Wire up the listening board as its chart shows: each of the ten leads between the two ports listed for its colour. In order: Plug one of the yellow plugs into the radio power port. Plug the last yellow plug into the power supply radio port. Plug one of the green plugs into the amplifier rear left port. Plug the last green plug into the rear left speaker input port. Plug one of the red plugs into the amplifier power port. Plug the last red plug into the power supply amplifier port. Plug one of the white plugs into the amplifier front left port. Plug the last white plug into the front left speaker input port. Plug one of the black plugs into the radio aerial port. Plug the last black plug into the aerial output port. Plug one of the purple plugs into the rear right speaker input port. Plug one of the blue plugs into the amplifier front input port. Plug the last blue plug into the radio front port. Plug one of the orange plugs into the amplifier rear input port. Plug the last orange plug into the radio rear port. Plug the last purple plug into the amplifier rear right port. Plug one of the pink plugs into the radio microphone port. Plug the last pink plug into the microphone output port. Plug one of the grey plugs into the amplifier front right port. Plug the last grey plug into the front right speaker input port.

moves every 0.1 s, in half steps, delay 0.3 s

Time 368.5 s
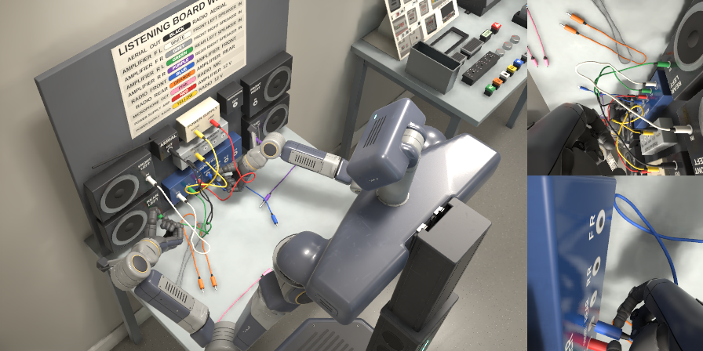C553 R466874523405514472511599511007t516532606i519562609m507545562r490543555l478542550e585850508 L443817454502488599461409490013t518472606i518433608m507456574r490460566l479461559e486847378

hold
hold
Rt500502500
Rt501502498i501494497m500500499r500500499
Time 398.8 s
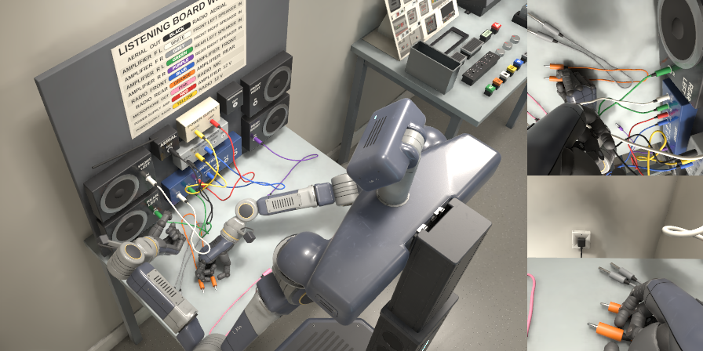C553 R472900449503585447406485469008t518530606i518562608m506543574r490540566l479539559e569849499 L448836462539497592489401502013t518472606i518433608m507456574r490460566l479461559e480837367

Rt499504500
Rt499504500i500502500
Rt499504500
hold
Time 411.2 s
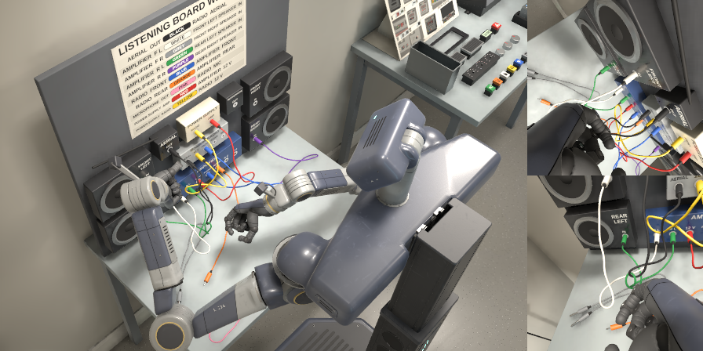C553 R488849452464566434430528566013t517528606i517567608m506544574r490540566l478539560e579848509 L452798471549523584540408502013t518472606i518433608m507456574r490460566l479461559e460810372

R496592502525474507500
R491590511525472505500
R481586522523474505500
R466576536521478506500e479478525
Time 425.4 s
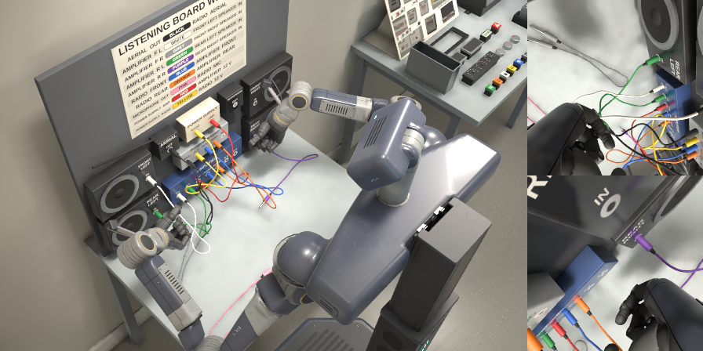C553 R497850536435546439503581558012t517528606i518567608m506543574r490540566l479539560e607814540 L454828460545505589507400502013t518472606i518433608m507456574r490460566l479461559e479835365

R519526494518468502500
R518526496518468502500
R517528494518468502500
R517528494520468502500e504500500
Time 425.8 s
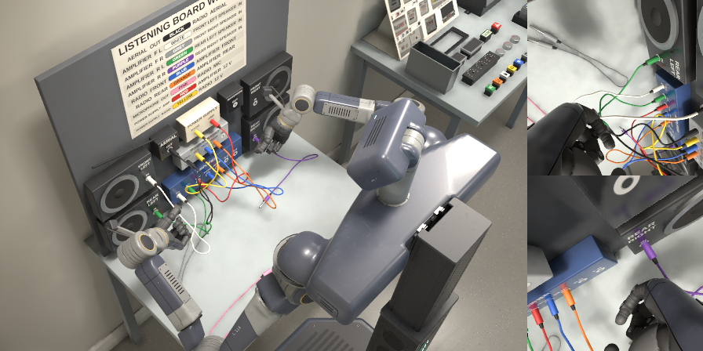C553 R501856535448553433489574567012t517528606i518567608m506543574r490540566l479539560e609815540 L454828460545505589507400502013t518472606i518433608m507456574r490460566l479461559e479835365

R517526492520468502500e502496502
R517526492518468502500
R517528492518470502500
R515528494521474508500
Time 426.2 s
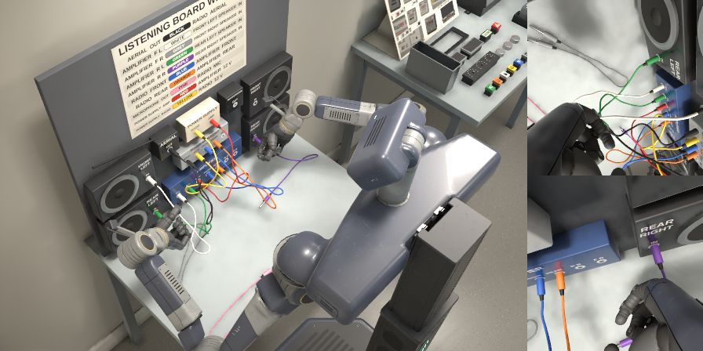C553 R506863534466564431468562572012t517528606i518567608m506543574r490540566l479539560e611816539 L454828460545505589507400502013t518472606i518433608m507456574r490460566l479461559e479835365

R515526492522476515500
R517528492522478519500
R517528492523480521500
R517528492523480521500e537524475
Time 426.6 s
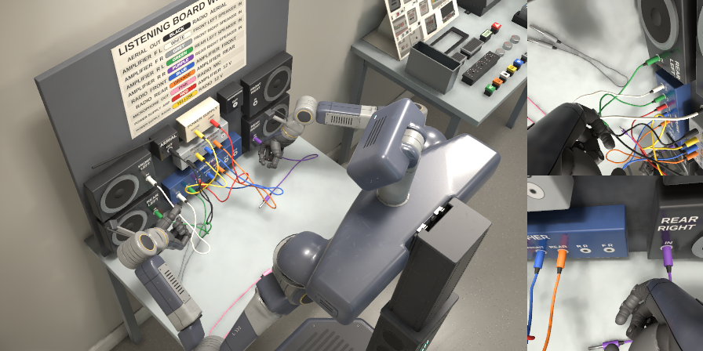C553 R509869533478572434452551571012t517528606i518567608m506543574r490540566l479539560e612817538 L454828460545505589507400502013t518472606i518433608m507456574r490460566l479461559e479835365

R515528492523480521500 L502500500
R515528494523480521500
R515528492523480521500
R515528492524480519500
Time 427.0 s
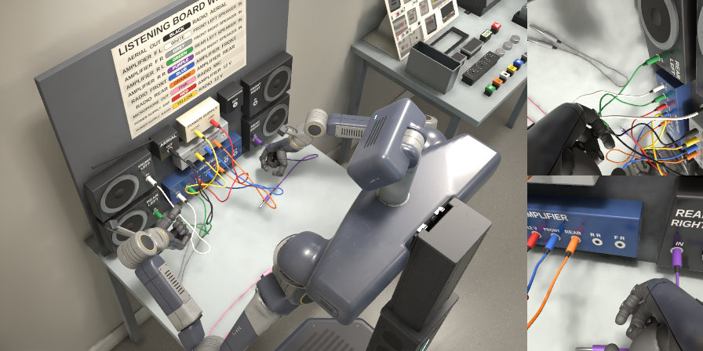C553 R512875531476579443434530569012t517528606i518567608m506543574r490540566l479539560e621823533 L454827460545505589507400502013t518472606i518433608m507456574r490460566l479461559e479835365

R515530494522482519500e527516475
R515536494520482518500
R513538494516486514500
R507524495509492509500
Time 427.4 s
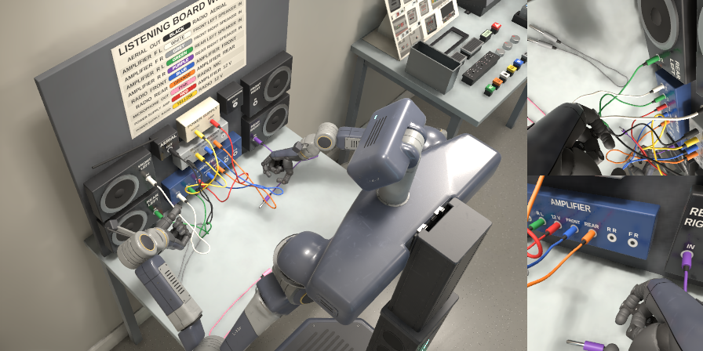C553 R515882530472584453421507561012t517528606i518567608m506543574r490540566l479539560e628829526 L454828461545505589507400502013t518472606i518433608m507456574r490460566l479461559e479835365

hold
R502500500
hold
hold
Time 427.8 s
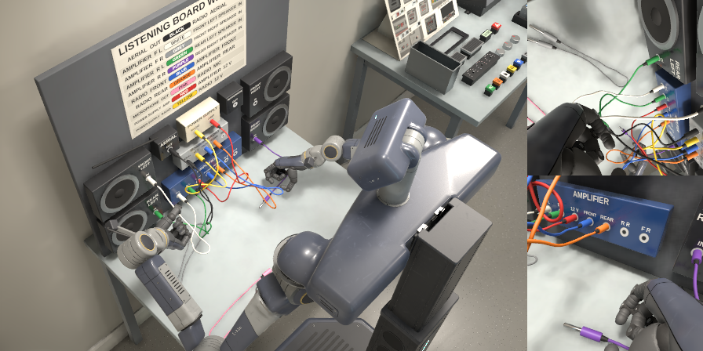C553 R517889530467586460415492553012t517528606i518567608m506543574r490540566l479539560e632833522 L454828461545505589507400502013t518472606i518433608m507456574r490460566l479461559e479835365

hold
hold
R500498500
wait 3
R480516484
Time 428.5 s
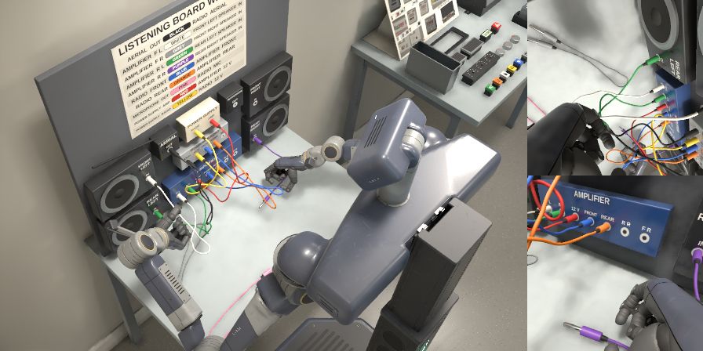C553 R517889530467586460415492553012t517528606i518567608m506543574r490540566l479539560e632833522 L454828461545505589507400502013t518472606i518433608m507456574r490460566l479461559e479835365

R462534472
R467540476502500500500
R482536488
R495528495
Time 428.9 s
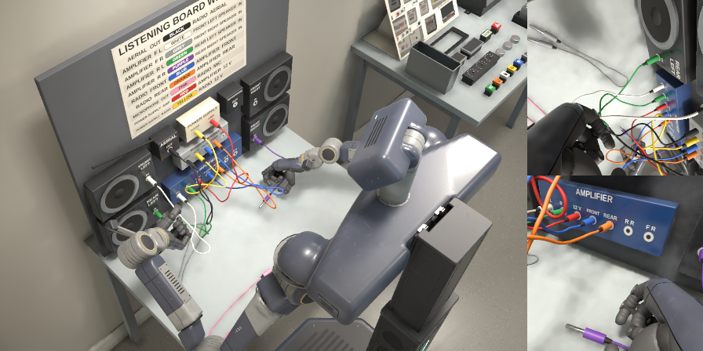C553 R513893527467585460415492552012t517528606i518567608m506543574r490540566l479539560e628835522 L454828461545505589507400502013t518472606i518433608m507456574r490460566l479461559e479835365

R502520496e492502501
R502510498
hold
hold
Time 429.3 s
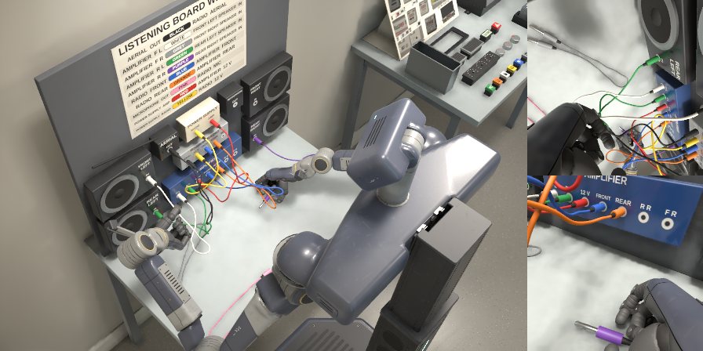C553 R511899526467586461415492552012t517528606i518567608m506543574r490540566l479539560e625838520 L454828460545505589507400502013t518472606i518433608m507456574r490460566l479461559e479835365

Rt500504500i500496500
Ri500495500
R502502500t499504500i500495500
Ri501495500
Rt499502500i500495500
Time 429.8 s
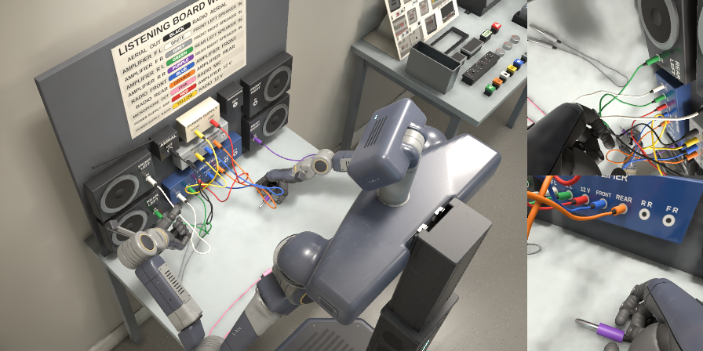C553 R511900525467586461415492553009t518529606i518564608m506543574r490540566l479539560e624838521 L454828460545505589507400502013t518472606i518433608m507456574r490460566l479461559e479835365

Rt499502500i500495500
Rt500503501i501495500
Rt500501499i501497498
Rt500509496i502490494m500500498r500500498l500500498
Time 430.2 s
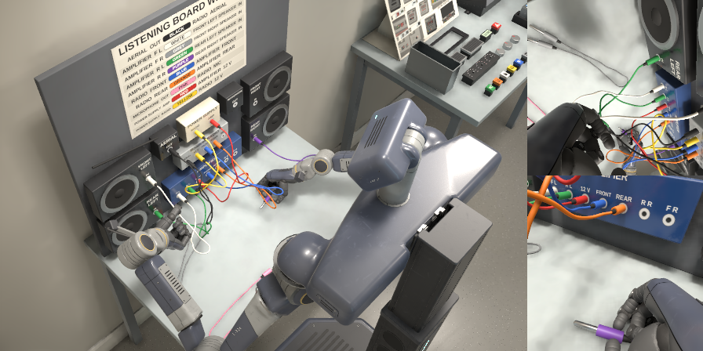C553 R511900525467586461415491553003t518533606i518558608m506543574r490540566l479539560e624838521 L454828460545505589507400502013t518472606i518433608m507456574r490460566l479461559e479835365

Rt501515492i503485490m500500497r500500497
Rt501516492i503485491m500500497r500500497l501500497
Rt502517491i504484490m500500497r500500497
Rm500500497r500500497l501501498
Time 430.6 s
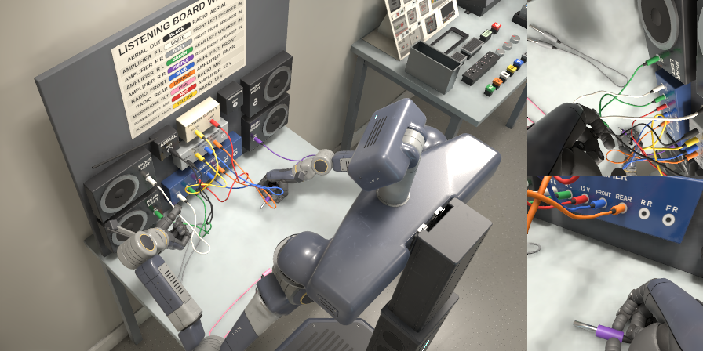C553 R511900526467586461415491553001t518534606i519556607m506543573r490540565l479539559e624838521 L454828460545505589507400502013t518472606i518433608m507456574r490460566l479461559e479835365

Rm500500497r500500497l500500498
Rm500500497r500500497l500500498
hold
Rm500500497r500501497l500501498
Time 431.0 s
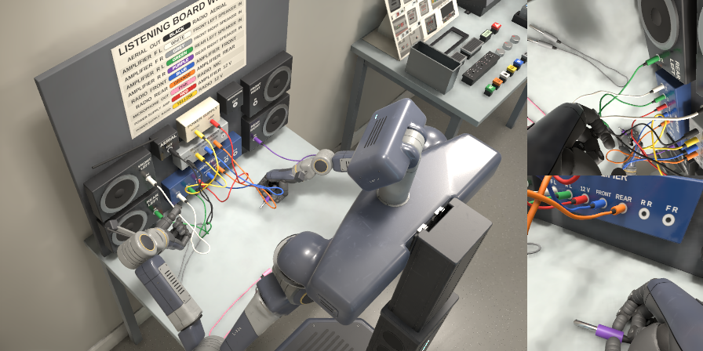C553 R511900526467586461415491553000t518535606i518556608m507543568r490540561l479540555e624838521 L454828460545505589507400502013t518472606i518433608m507456574r490460566l479461559e479835365

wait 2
R505486493m500501498r499501499l500501498
R511472489498502500500
R511466489492510501500t501513493i503487492r500501499
R509468491486516500500t500508496i502491495m500501499r500501499l500501499
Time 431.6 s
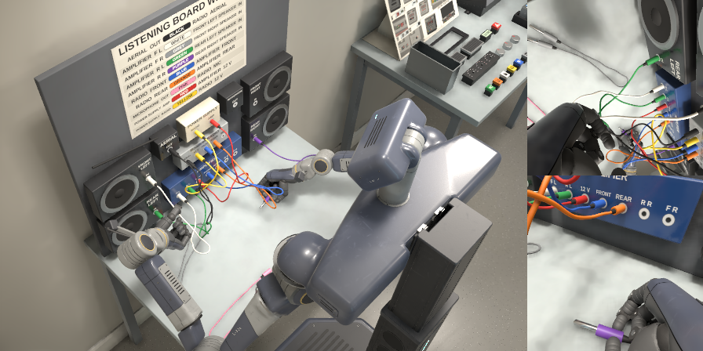C553 R511900526467586461415491553000t518535606i518556608m507543565r490541557l479541553e624838521 L454828460545505589507400502013t518472606i518433608m507456574r490460566l479461559e479835365

R503472494482522498500t500507496i502492495
R500476498479526496500r500501499
R496478500477528497500
R494480503475528497500
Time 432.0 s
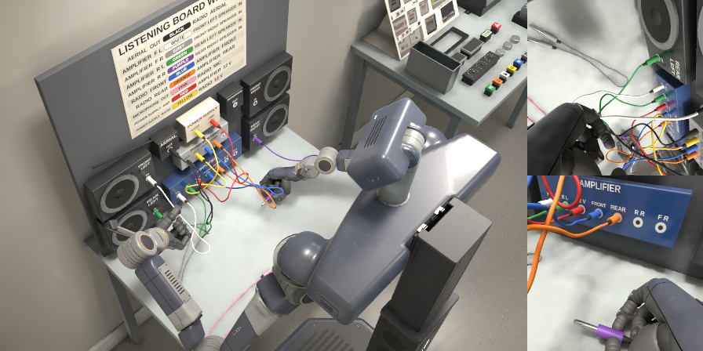C553 R512894523464584458419495558001t518535606i518556608m507545563r490542556l478542551e628839517 L454828460545505589507400502013t518472606i518433608m507456574r490460566l479461559e479835365

R494480503475528497500
R492480503477528497500
R491484505477528497500
R489484505477528497500
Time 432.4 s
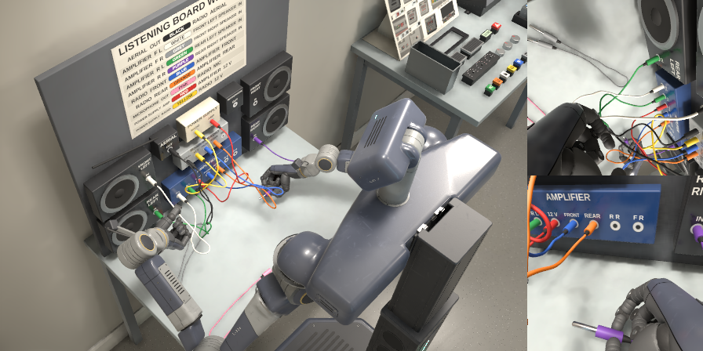C553 R511889523457577453433508574001t518534606i519556608m507545562r490543555l478542550e628845510 L454828460545505589507400502013t518472606i518433608m507456574r490460566l479461559e479835365

R489484505477528497500e477514491
R489486507477528497500
R487486508477528497500
R487486508479528496500
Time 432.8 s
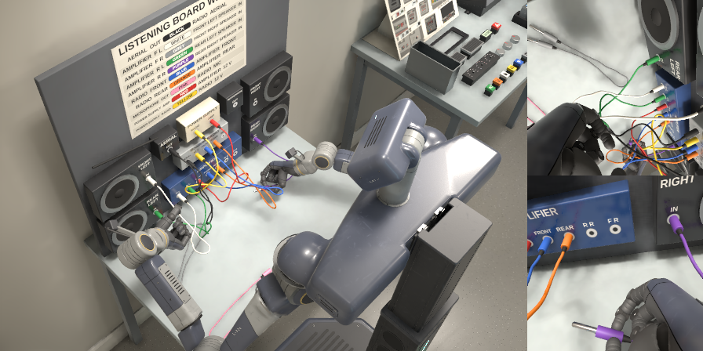C553 R509885524449570450450524584001t518534606i519556608m507545562r490543555l478542550e624849505 L454828460545505589507400502013t518472606i518433608m507456574r490460566l479461559e479835365

R487488508480528498500
R487488508478528499500
R487488508477528497500
R487488508477528497500
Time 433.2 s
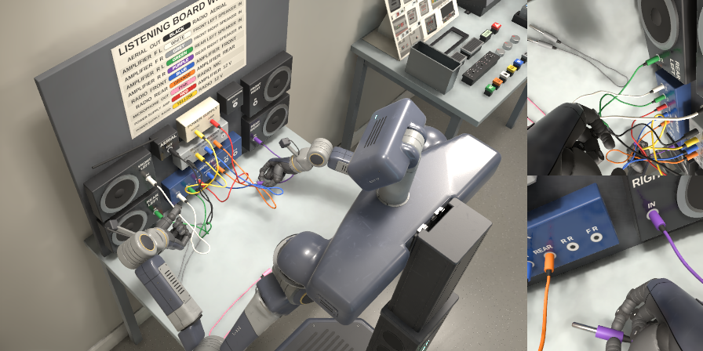C553 R505881526439562451472541587001t518534606i519556608m507545562r490543555l478542550e617853503 L454828460545505589507400502013t518472606i518433608m507456574r490460566l479461559e479835365

R485488508477528497500e476496517
R485486506478528499500e476494521
R485486506478528499500
R487486506477528497500
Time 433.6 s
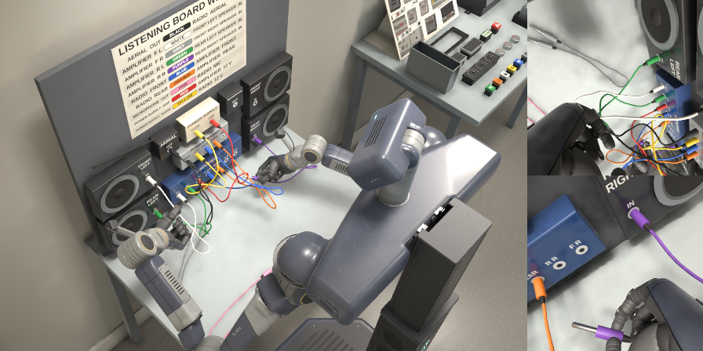C553 R501879528430555455492556582001t518534606i519556608m507545562r490543555l478542550e612853505 L454828460545505589507400502013t518472606i518433608m507456574r490460566l479461559e479835365

R487486506477528497500
R486486504477528497500
R488486497477528497500t502507496i501492496
R489486493478528499500
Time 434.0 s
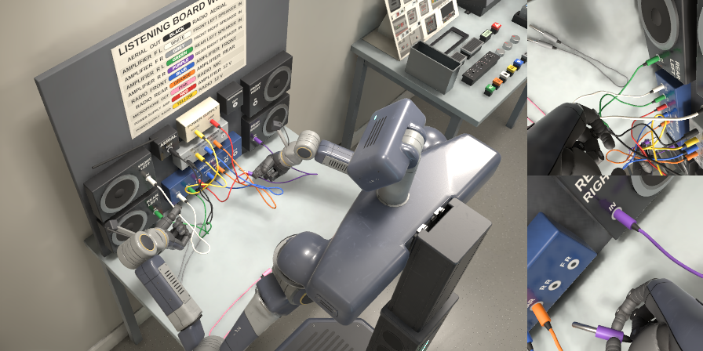C553 R497876530423550461508568573001t518534606i519556608m507545562r490543555l478542550e608852507 L454828460545505589507400502013t518472606i518433608m507456574r490460566l479461559e479835365

R496490486478528499500t501508496i501491495
R502494480477528497500
R498500482477526497500e486498500
R487506491480522498500e483494508
